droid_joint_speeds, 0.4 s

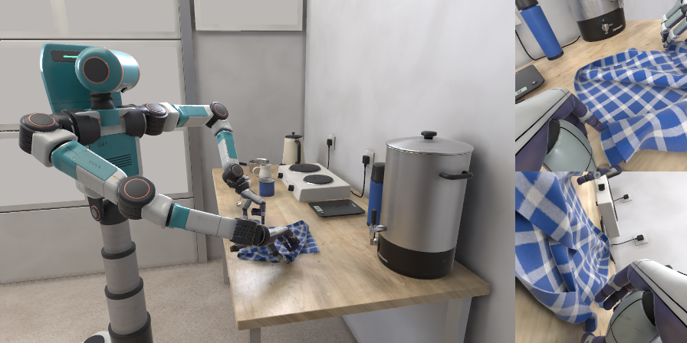R joints 58 -12 -74 28 119 -31 -116, 603 244 911, 50 35 -79, -24 93 26, 40, tips 15 20 122, 21 75 123, 4 75 123, -12 76 120, -27 77 107. L joints 61 91 -111 118 -5 -28 127, 357 402 908, 16 -31 -94, -89 -45 -1, 27, tips 15 -16 122, 15 -80 123, 6 -36 87, -8 -31 78, -18 -33 70. Torso joints 533. Camera 1087 -608 1478, -56 78 -28, 82 57 -2

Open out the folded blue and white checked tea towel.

[-0.01, -0.09, 0.06, -0.19, 0.08, -0.05, -0.18, 0.58, 0.000, 0.000, 0.000, 0.000, 0.000, 0.000, 0.000, 0.000, 0.000, 0.000, 0.000, 0.000, 0.000, 0.000, 0.000, -0.02, -0.06, -0.02, -0.04, -0.07, -0.02, 0.08, 0.70, 0.000, 0.000, 0.000, 0.000, 0.000, 0.000, 0.000, 0.000, 0.000, 0.000, 0.000, 0.000, 0.000, 0.000, 0.000, -0.001]
